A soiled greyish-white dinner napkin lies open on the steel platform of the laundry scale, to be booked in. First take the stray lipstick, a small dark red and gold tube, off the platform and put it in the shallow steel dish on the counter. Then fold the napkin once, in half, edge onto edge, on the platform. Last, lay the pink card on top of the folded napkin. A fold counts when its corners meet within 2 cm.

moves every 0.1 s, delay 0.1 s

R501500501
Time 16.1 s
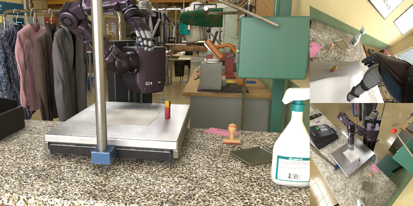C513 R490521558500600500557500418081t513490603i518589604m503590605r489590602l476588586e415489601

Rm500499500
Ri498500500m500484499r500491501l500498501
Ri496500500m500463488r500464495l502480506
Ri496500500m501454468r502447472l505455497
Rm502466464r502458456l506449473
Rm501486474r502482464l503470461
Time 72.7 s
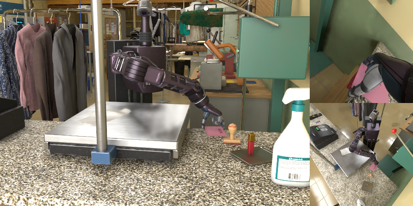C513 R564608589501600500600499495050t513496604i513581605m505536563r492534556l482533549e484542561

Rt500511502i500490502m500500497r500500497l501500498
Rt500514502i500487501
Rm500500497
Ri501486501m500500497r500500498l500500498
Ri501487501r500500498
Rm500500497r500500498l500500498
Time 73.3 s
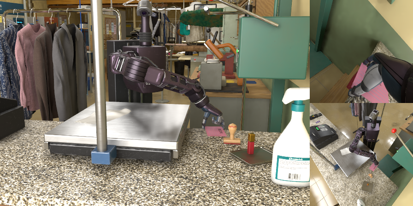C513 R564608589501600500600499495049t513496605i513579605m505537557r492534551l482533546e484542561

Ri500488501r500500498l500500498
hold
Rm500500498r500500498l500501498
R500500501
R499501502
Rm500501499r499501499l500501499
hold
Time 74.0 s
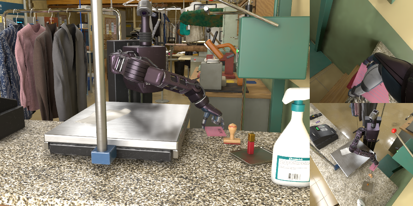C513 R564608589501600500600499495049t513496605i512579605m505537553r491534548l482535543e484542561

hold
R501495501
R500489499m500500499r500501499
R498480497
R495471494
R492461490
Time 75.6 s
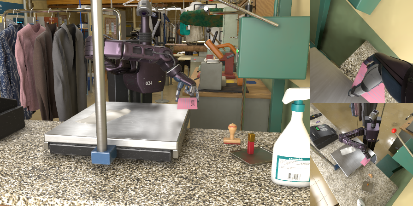C513 R531574577501600500599499488049t513497605i512579605m505538552r491535547l482535543e447521561

R446500498500505501500
R446500498500505501500
R445501498500504501500
R446501497500504501500
R446500497500505501500
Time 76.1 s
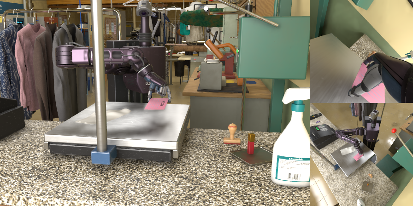C513 R503574575501600500598499479049t513496605i512579605m505538552r491535547l482535543e416530571

R447499496500505501500
R446500495500505501500
R446501497500504501500
R446501499500504501500
R449501498500505501500e477523553
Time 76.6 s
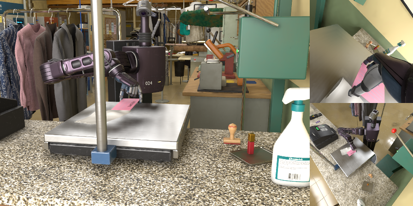C513 R471574574501600500596499471049t513496605i512579605m505538552r491535547l482535543e390552601

R453501497501505501500e483508548
R463500497e488499537
R476500498500502501500e493495525
R489500498
hold
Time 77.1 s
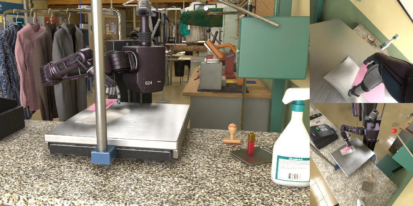C513 R455574573501600500594499466049t513497605i512579605m505538552r491535547l482535543e384554617

R501500499500500501500
hold
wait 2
R502500499
R503499499
hold
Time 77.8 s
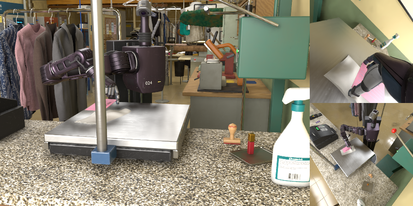C513 R454574572500600500594500466049t513497605i512579605m505538552r491535547l482535543e384553618

R502500500
hold
hold
R501504500
R501508500e498496506
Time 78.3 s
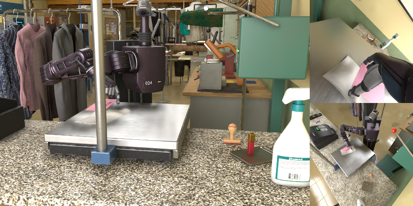C513 R455575572500600500594500466049t513497605i512579605m505538552r491535547l482535543e384553618

R501514500e498492507
R502518500
R501518500
R501514501
R501510500
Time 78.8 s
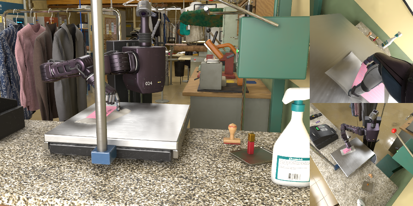C513 R454583572500600500594500466049t513497605i512579605m505538552r491535547l482535543e383551621

R502505500
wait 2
R501500500
hold
Rt500510501i501491501r500501500
Rt500503501i500497501r500501500
Rt500499500i500501500r500499500
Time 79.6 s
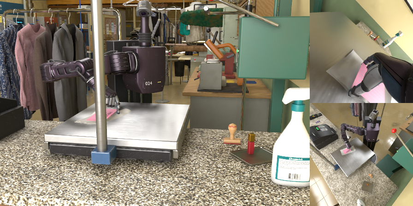C513 R454584572500600500594500466049t513497605i513579605m505538552r491536547l482535543e383551621

Rt500497500i500503500r500499500
Rt500496499i500504500
Rt500495499i500509498m500499504r500500503l500499503
Ri500506498m500500505r500499503
Ri500503499m500500506r500499506l500498505
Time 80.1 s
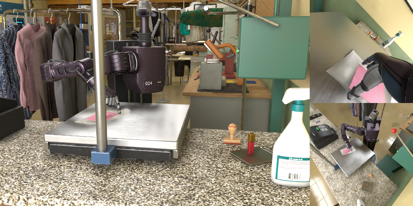C513 R454584572500600500594500466060t513490603i513588604m505537555r492535549l482534544e383551621

Rm500500505l500500503
R501496500m500500504l500500502
R501492500m500500503r500500502l500500501
R502484500t500501500
R502475500l501500501
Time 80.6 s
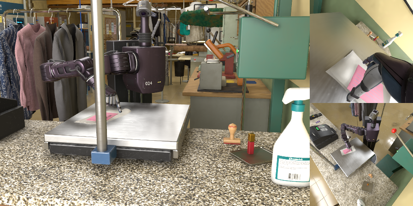C513 R454583572500600500594500466062t513489603i513589604m505537561r492534554l481534548e383551621

R501467500r500500501e500487494
R501461500e500479493
R502459501l500500501e500477491
R502461500
R502470500l500499501
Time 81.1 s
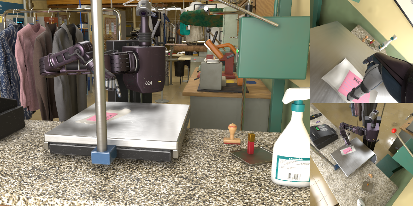C513 R454563572500600500594500466061t512490603i513589604m505537562r492534556l482534549e384542616

R501479500
R501490500e500485504
R502497500e498485508
hold
hold
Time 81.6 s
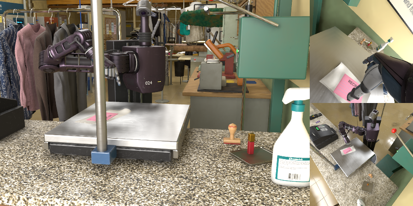C513 R454556572500600500594500466061t512490603i513589604m505537562r492534556l482533550e384538615

hold
hold
hold
hold
hold
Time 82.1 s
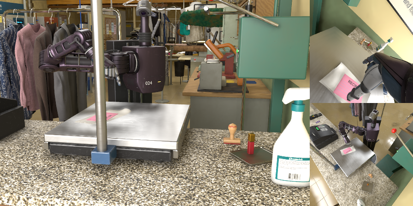C513 R455556572500600500594500466061t512490603i513589604m505537562r492534556l482533550e384538615

hold
hold
hold
hold
hold
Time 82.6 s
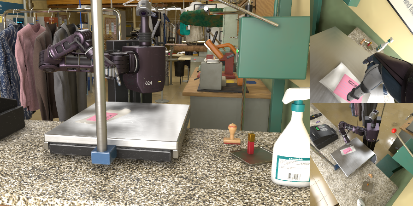C513 R455556572500600500594500466061t512490603i513589604m505537562r492534556l482533550e384538615

hold
hold
hold
hold
hold
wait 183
done
